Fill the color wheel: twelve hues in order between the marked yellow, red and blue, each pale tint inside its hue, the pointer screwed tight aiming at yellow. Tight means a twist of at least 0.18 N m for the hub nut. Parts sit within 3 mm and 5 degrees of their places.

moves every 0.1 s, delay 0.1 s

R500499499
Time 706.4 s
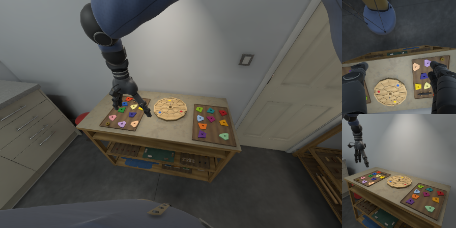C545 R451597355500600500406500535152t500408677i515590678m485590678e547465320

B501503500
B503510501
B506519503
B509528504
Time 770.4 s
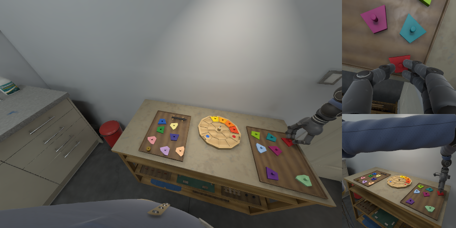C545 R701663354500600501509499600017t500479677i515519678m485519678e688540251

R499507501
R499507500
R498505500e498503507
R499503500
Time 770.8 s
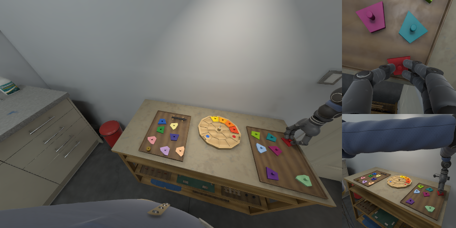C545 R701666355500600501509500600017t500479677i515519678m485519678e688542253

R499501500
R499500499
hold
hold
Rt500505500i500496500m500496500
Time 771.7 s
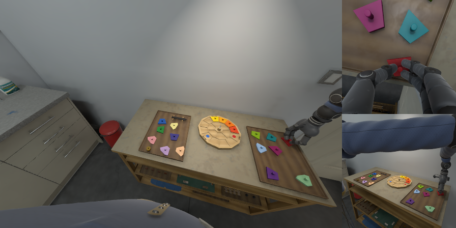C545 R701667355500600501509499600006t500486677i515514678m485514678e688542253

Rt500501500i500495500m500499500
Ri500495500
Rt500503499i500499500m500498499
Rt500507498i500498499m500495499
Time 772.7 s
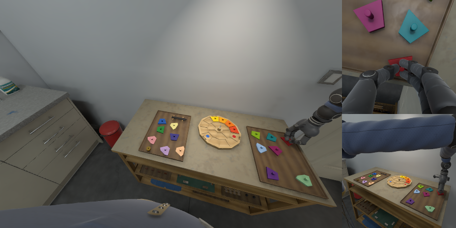C545 R701667355500600501509499600000t500490676i515510678m485513679e688542253

R499496499
R499492499
R499487499
R498483500
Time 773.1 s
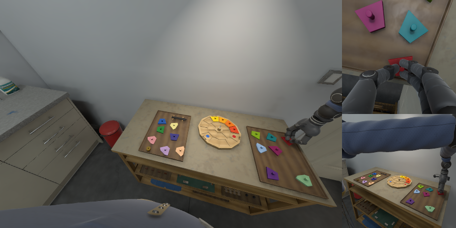C545 R701666355500600501509499600000t500490676i515510678m485513679e688541253

R496480500499498500500
R492478501499495500500
R486481502500490500500
R482485503500486500500e498491504
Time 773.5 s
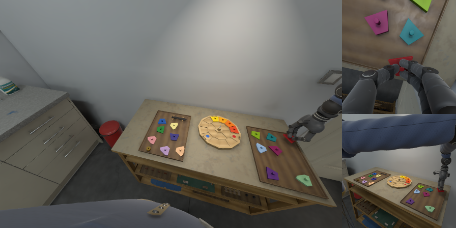C545 R699657355500600501501499600000t500490676i515510678m485513679e688537252

R479489502500484500500e497492506
R477492502499483500500e497494506
R477494502499483500500e498497506
R477494503500483500500e498496507
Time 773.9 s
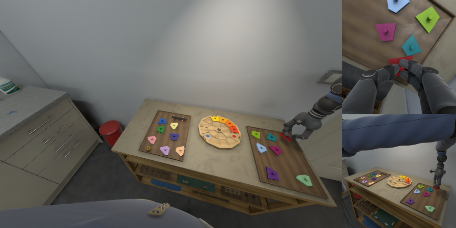C545 R691654356500600500479500598000t500490676i515510678m485513679e687534253

R476497502500482500500
R476498502500482501500
R475498502500482501500
R476498502500482500500
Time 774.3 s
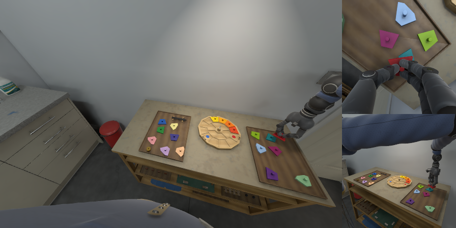C545 R679654358500600500451500587000t500490676i515510678m485513679e686533255

R475498502500482500500
R475499503500482501500e495496510
R476499503500482501500
R477498502500482500500
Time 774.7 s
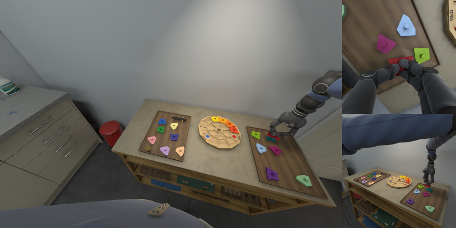C545 R671654359499600500431500573000t500490676i515510678m485512679e685530257

R477498503500482500500
R477499503500482500500
R477499503500482500500
R477498502500483500500
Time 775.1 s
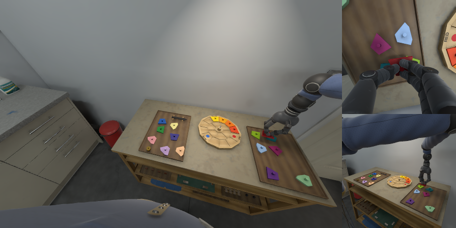C545 R661654360500600500414500551000t500490676i515510678m485512679e683528261

R476498502500482500500e495495511
R476498502500482500500e495495512
R476499501500482501500e495497511
R476499502500482501500
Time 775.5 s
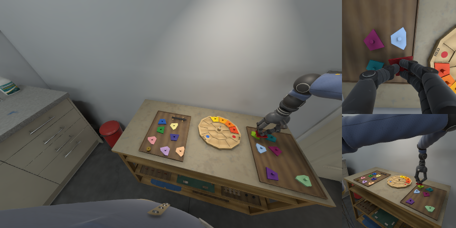C545 R651655361500600500403500526000t500490676i515510678m485512679e681527265

R477498503500482500500
R477497503500482500500
R476498503500482500500
R476498502500482500500
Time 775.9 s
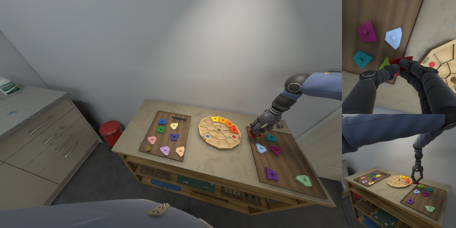C545 R641654363500600500400500498000t500490676i515510678m485512679e679525270

R476499502500482500500e492496513
R476499502500482500500e492495513
R477498503500482500500
R478499503500482501500
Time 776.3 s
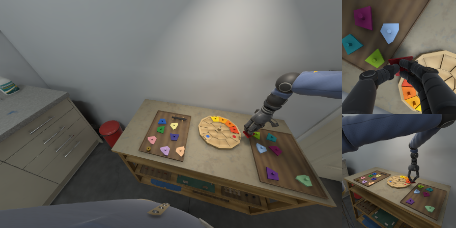C545 R631654364500600499404500471000t500490676i515510678m485512679e675522275

R477500503500483501500
R477500503500483500500
R477501502500483500500
R477503502500483500500e491498514
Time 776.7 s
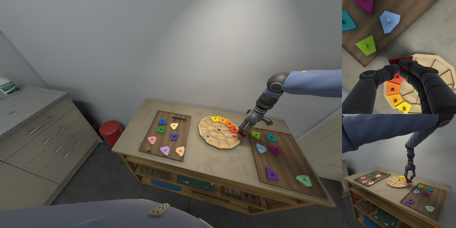C545 R622655366500600499415499447000t500490676i515510678m485512679e672521281

R479504501500484500500e491498514
R483506501500487500500
R490510501501493500500
R495512500501497500500
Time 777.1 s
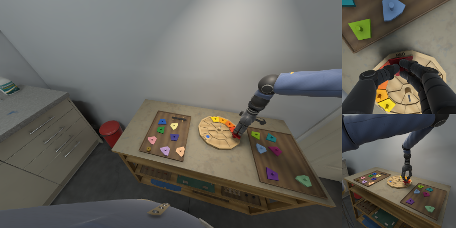C545 R614658366500600499429499430000t500491676i515510678m485512679e668520287

R498508499
R499504499
hold
hold
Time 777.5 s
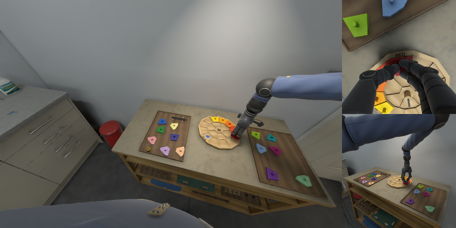C545 R614662366500600500430500429000t500491676i515510678m485512679e668523288

R499499500
hold
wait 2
R498499499500499500500
R498500498500498500500
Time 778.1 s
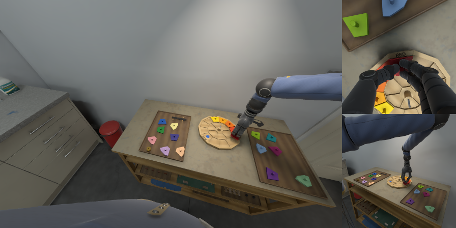C545 R614662366500600500430500428000t500491676i515510678m485512679e668523288

R498500498500498500500
R498501498500498500500
R497501498
R498501499
